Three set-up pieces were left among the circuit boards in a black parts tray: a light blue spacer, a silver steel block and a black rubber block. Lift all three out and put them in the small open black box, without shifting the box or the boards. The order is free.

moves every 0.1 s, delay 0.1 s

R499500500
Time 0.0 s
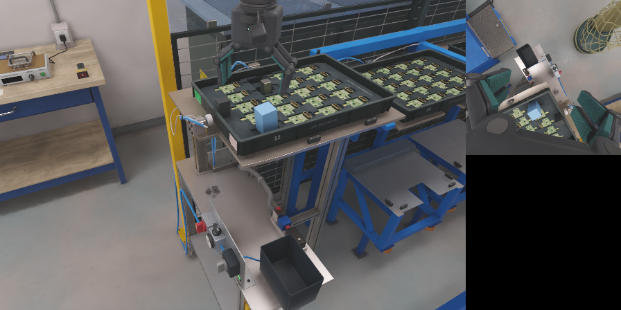C541 R514576393500600501406500533112e402513352

R499501505500501500500e498502509
R499503514501503499500e494506523
R499506526501505498500e494508530
R499509535501506498500e496509528
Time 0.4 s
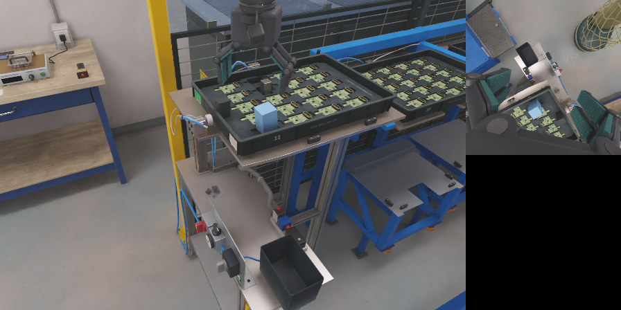C541 R514577397501600502407500536112e401514356

R500511540502507498500e499510526
R501514543503508498460e500512527
R501515547503509497460e500514529
R501516550503509497460e501515529
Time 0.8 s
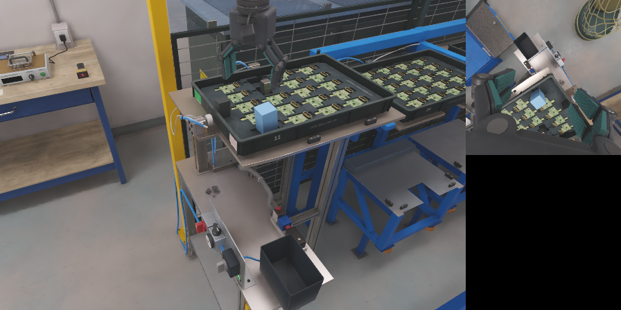C541 R515582414504600504412501547091e400519368

R502516550503508497500e503517529
R504516548503508497500e504518529
R505517548503509497500e505520529
R505518549503509497500e506521528
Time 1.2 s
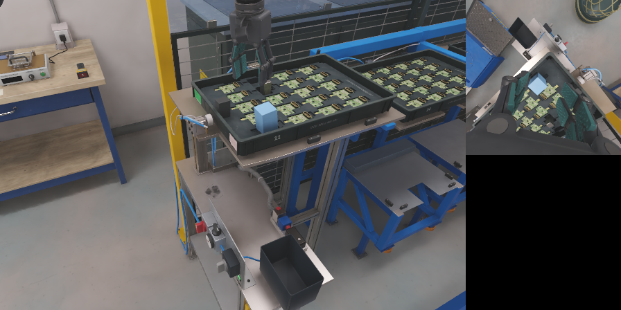C541 R516589436508599507418503558062e401527382

R506518550504509497500e507522528
R506517548504510497500e506523528
R507518548504511496500
R508518548504511496500
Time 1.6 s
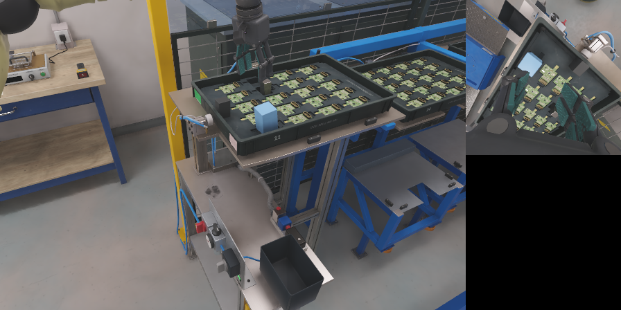C541 R519597457513599509428503569062e405537394

R508518548504511497500
R509519547504511497500
R510519547504511496500e512535526
R510519547504510496500e514537525
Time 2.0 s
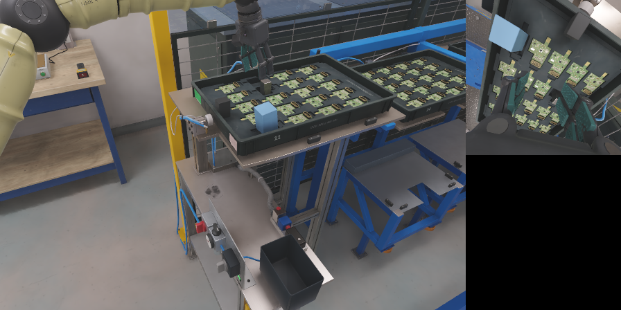C541 R523605478519598511441503581062e410549406

R509518546504510496500e517536521
R510518543504509497500e520538518
R509516536503508497500
R508513530503506498500
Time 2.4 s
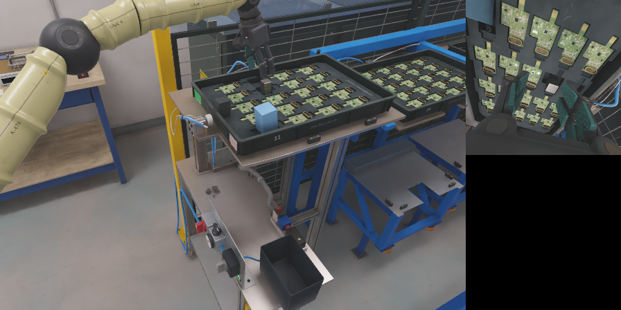C541 R527613497525596512453501588062e417566415

R506508523503505498500
R504505515502503498500
R502503508501502499500
hold
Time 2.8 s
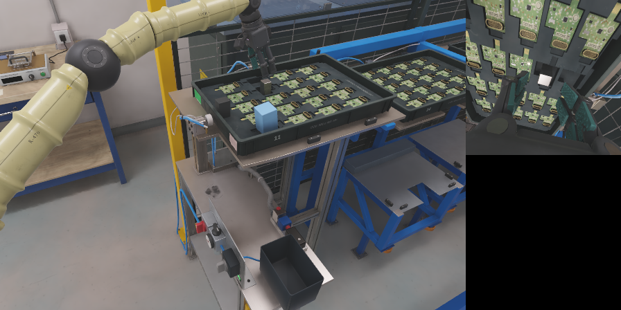C541 R530617506528595512459501591062e425578418

R499499501
hold
hold
hold
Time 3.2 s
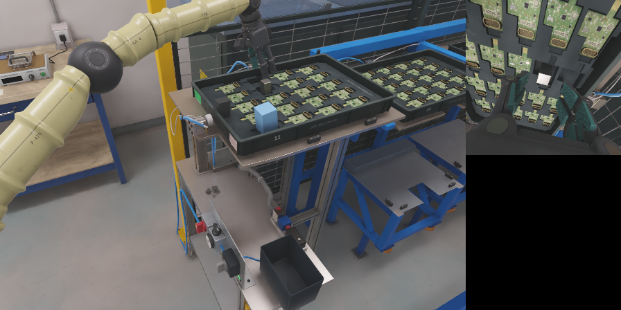C541 R530617506528595512460500592062e426579418

hold
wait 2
R500507499500498500500
R501516500500496500500
R503523500500496500500
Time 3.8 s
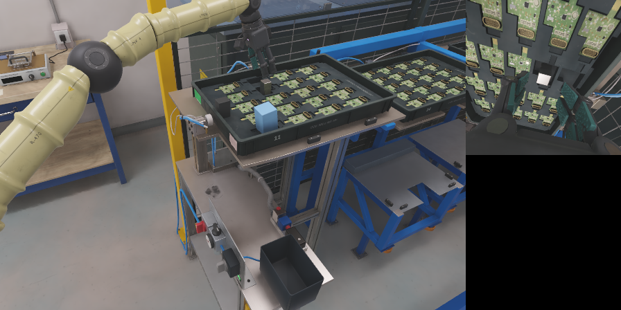C541 R530618506528595513459500591062e426579418

R504525501500497500500
R503522501500498500500
R502517501
R501511500
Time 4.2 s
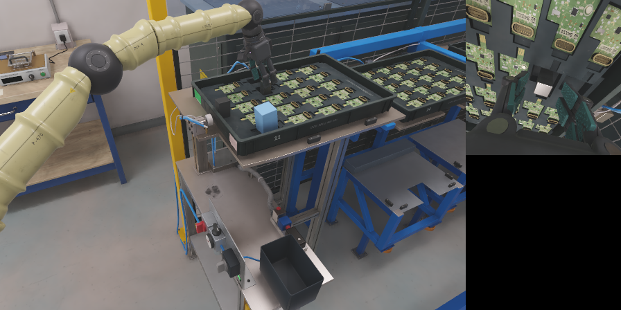C541 R532628507527595514455500589062e425581420

R500508500
R499504500
hold
hold
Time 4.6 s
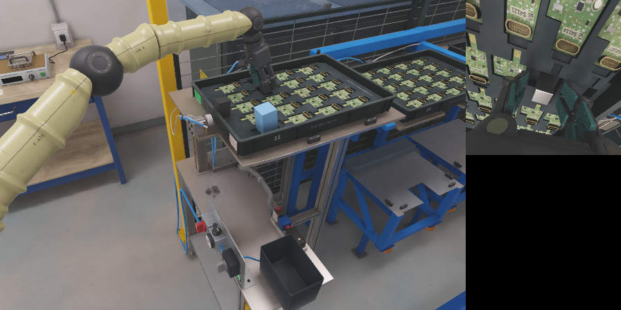C541 R532633507527595514454500589062e425582420

R500498500500500500460
R500499500500500500460
R500500499500500500460
R499500499500500500471
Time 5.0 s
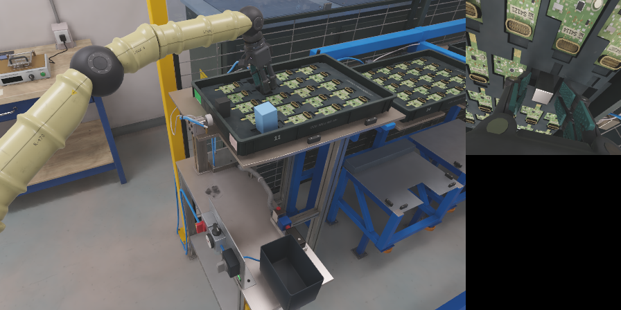C541 R532632507527595514454500589046e426583420

hold
hold
R499498500
R499494500
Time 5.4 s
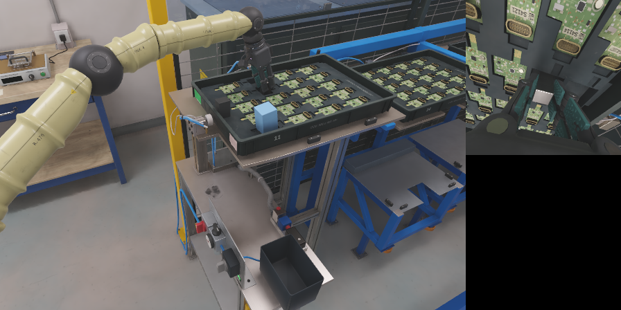C541 R532632507527595514454500589029e425582420

R499488500
R499481500
R499476500
R498471500
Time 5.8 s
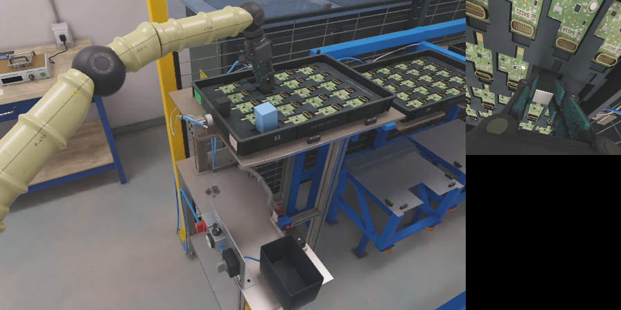C541 R532628507527595514454500589029e427582419

R498469500
R498471499
R499476499
R499486500
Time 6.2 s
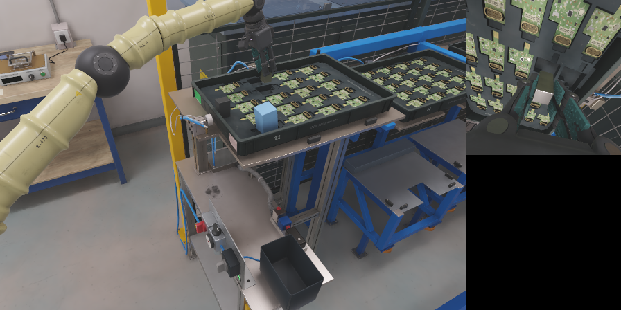C541 R532616507527595514454500589029e430581417

hold
hold
hold
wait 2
R499497500
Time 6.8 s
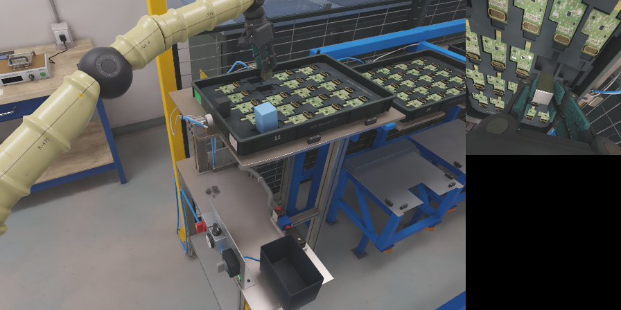C541 R532614507527595514454500589029e432582416

R498496500
hold
R498497499
hold
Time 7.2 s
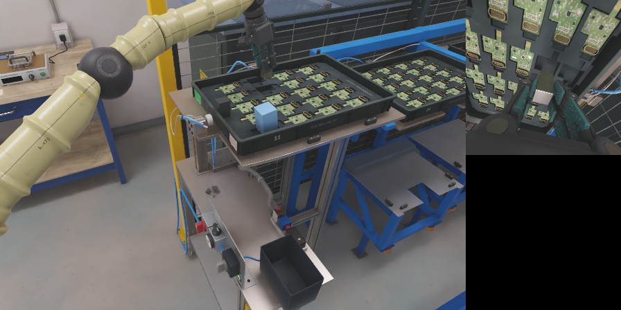C541 R532614507527595514454500589029e432582416

hold
R500492491500498500500
R501486482500495500500e484477497
R501479474500493499500e482469494
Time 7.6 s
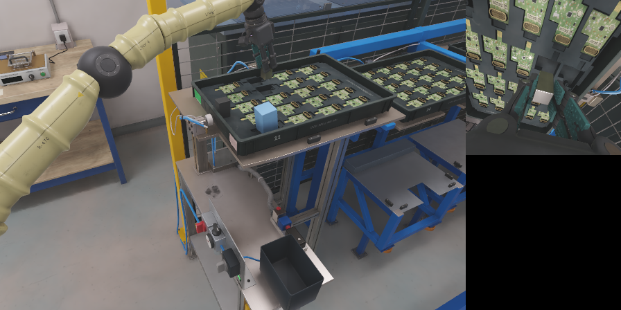C541 R532614506527595514453500588029e431580415

R500475470500492499500e484466488
R502473464500490500500e487462482
R504472458500488500500e489460478
R505473453500487500500e491460474
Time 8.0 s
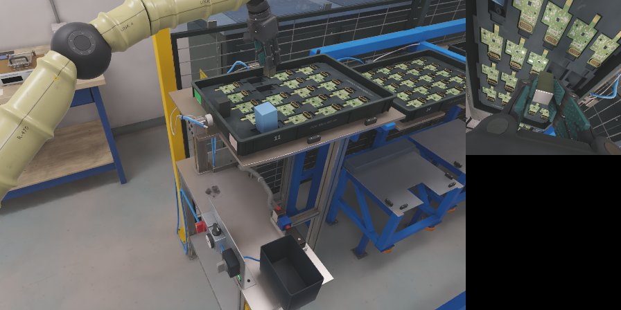C541 R534605493526595518442500582029e424565411

R504476450499487500500e493463472
R504480448499487500500e495464470
R505486448499487500500e497467468
R506492446500487500500e500470466
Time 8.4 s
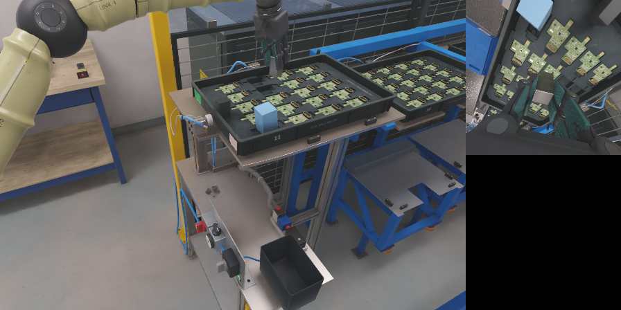C541 R536596472522595523427500569029e420548398

R506496445500487500500
R505501446500487500500
R504505447499486501500
R504511449499486501500e509483465
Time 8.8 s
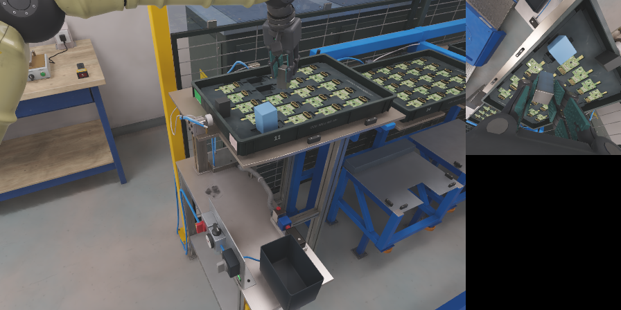C541 R539595449517595527415500553029e420536383

R505517450499485500500e510486466
R505524453500485500500e514490466
R504529457500485500500
R503534461499485500500
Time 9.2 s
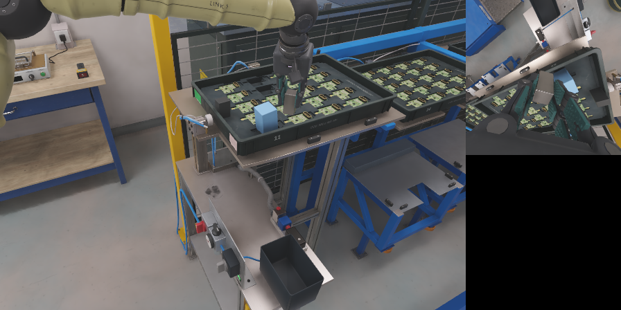C541 R541603428510595530405500532029e425529367

R502538465499485500500
R502542470500486500500
R502544473500487501500e524507478
R501545476500487501500e524510482
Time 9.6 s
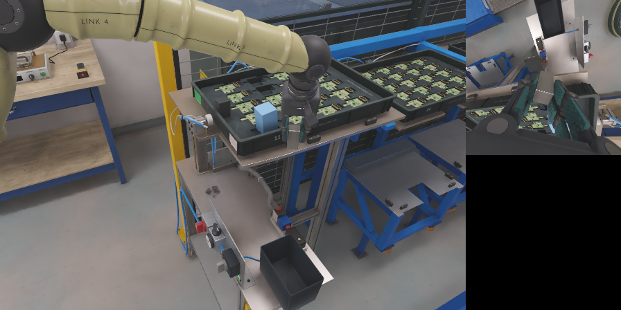C541 R543621412504595531401501510029e434529354

R501546478500487500500e525512482
R500547479500487500500e526514481
R500547478500487500500e527516482
R501547478500487500500
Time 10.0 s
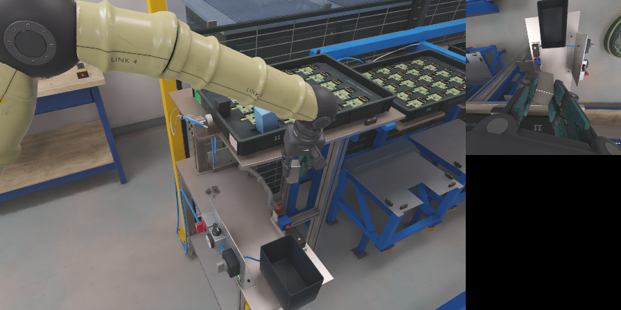C541 R544642403497595531400500490029e445535346

R501547478500487500500
R501547479500488500500
R500546479500488500500e525523486
R500547481500488499500e525524488
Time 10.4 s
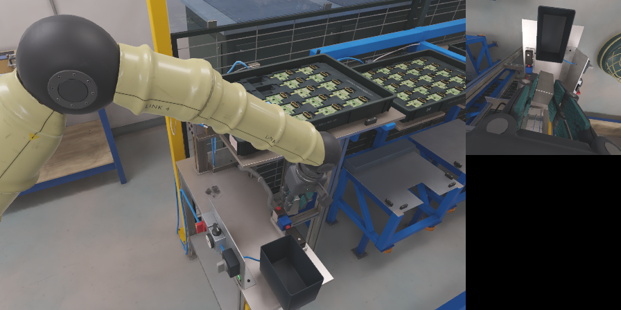C541 R545664394491595530404500471029e457543338

R500547484500489499500e525526490
R499543489500493500500e522525494
R498537494e517522498
R497529498
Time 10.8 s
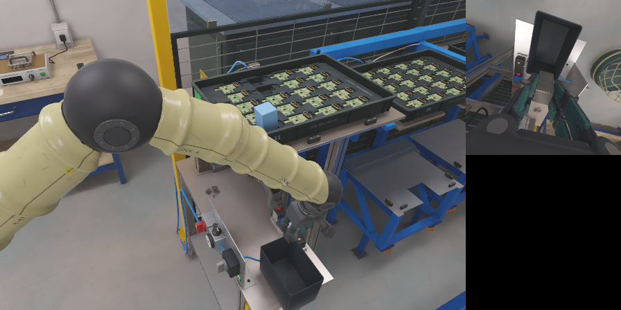C541 R546685387486595528410500457029e468554334

R496522499
R495513501
R494506501
R494500501
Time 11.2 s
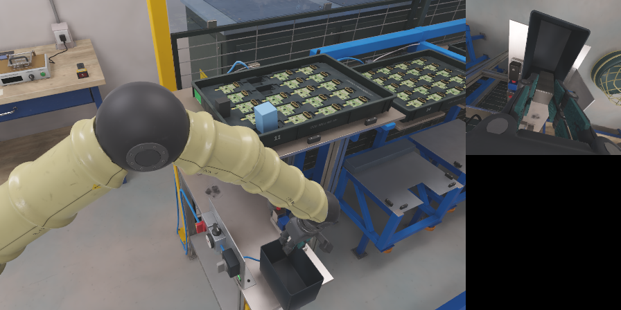C541 R547697386486595528410499457029e471559334

hold
R494495502
hold
hold
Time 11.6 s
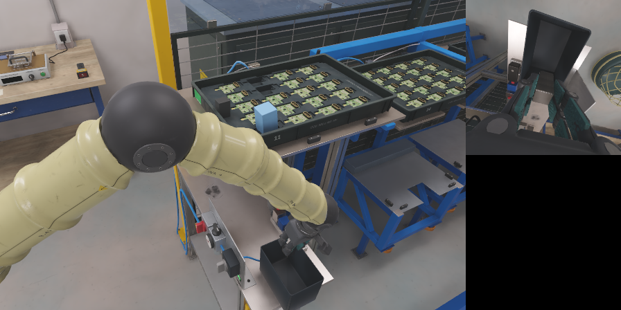C541 R547698386486595528410500457029e469557335

hold
R497498502
R497499503
R498500503
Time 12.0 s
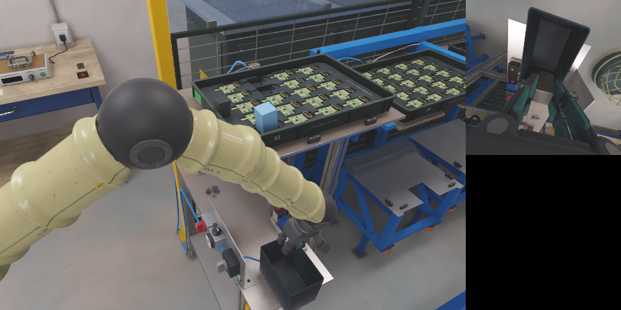C541 R546697386487595528410500457029e469556335

hold
R500500500
hold
hold
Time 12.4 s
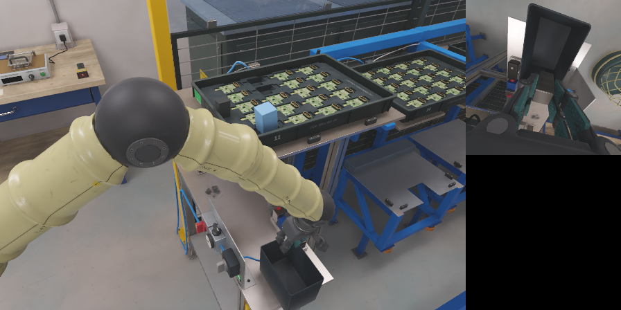C541 R545697387487595528410500457029e470557335

R501506500
R502513501
R503522502
R503529504
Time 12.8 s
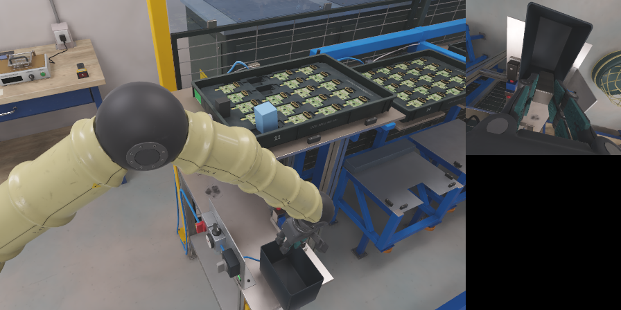C541 R545700387487595528410500457029e472560335

R501536504
R499540506e518533507
R498541506
R497541506
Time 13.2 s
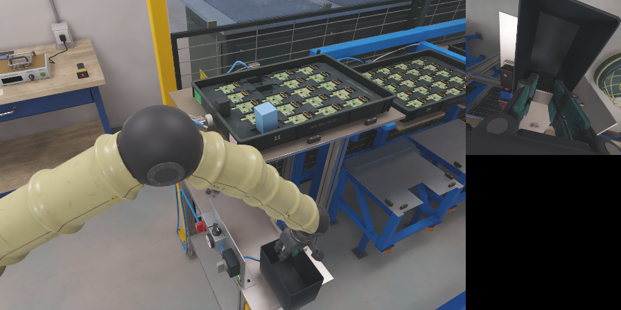C541 R545714390486595528410500457029e479572337

R497536505
R497529504
R496522502
R496515501
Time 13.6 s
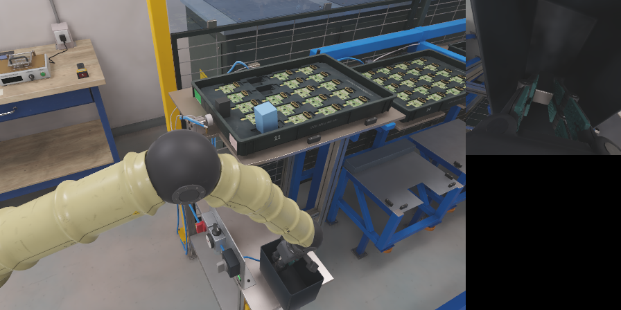C541 R545731392486595528410499457029e484584340

R495509501
R495505501
R495503502
hold
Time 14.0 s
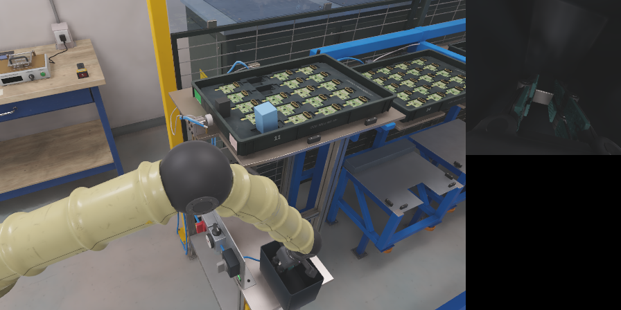C541 R546737392486595529410500457030e485586340

R495503501
hold
R497504500500499500514
R499504500499499500509
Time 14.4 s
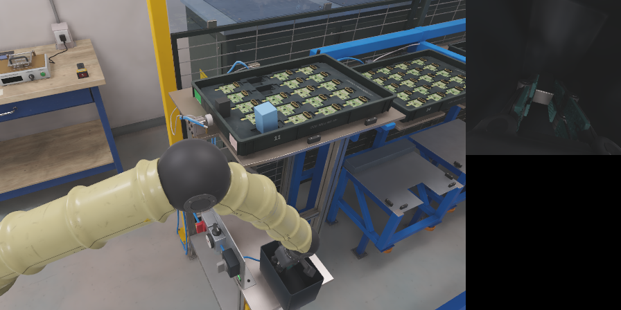C541 R544737393487595528410500457029e485586340

hold
hold
hold
R501496499
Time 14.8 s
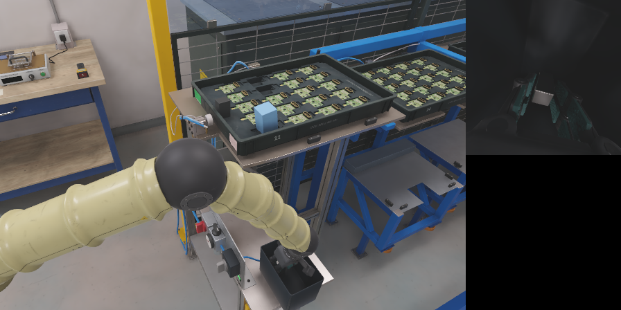C541 R544738393487595527410500457039e485587341

R501489499
R501480499e496489497
R501474498e494485498
R501468496e492481496
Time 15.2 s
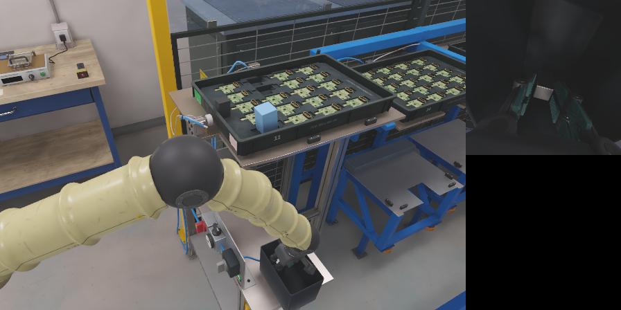C541 R545733392487595528410500457039e484585340

R501463495e491478495
R500458497500501500500e489476496
R498455499500502500500e487475497
R496452503499506501500e484473504
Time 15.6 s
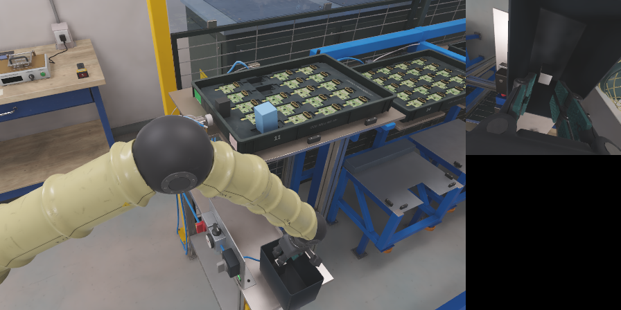C541 R546718390487595528410500457039e479573338

R493448508497510501500e480471511
R490447511496512501500e477471516
R490447513496513501500e476474518
R489446514497513501500e477478518
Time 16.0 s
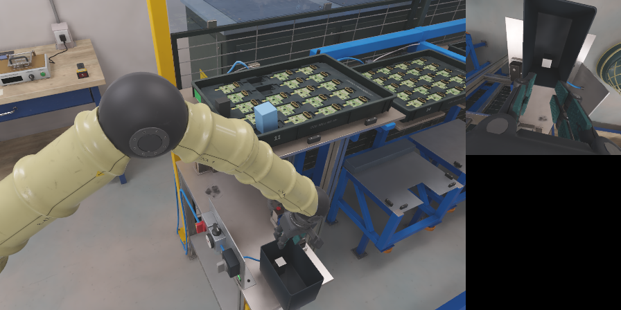C541 R545697392490596527405498470039e468556342

R490447513497513501523e477480518
R491448513497513501500e478483517
R493449512497513501500e478486517
R494450511497513501500
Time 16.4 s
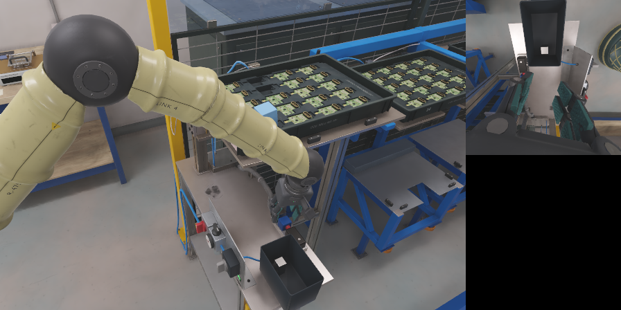C541 R540673397494597525401496489059e453542350

R496451510497513502500
R498452510497513502500
R500454509497513502500e473487519
R496451511497513501500e470487520
